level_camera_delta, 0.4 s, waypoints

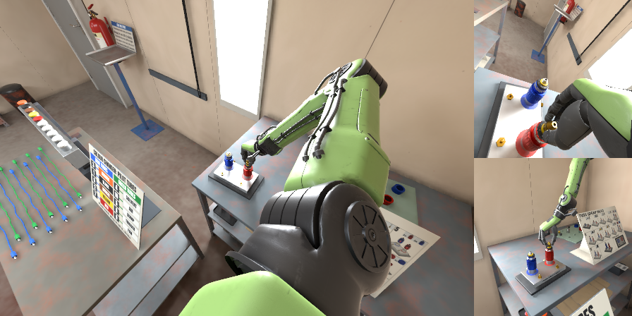R 51 644 521, 0 100 -1, -51 1 86, 13, tips 15 31 124, 24 58 125, 6 59 125, -10 42 57. Base. Head -52 50. Camera 1633, 0 77 64, 100 0 0

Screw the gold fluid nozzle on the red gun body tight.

R500501501501528503487t500507499i499496499m500496499r500501500 B500500500
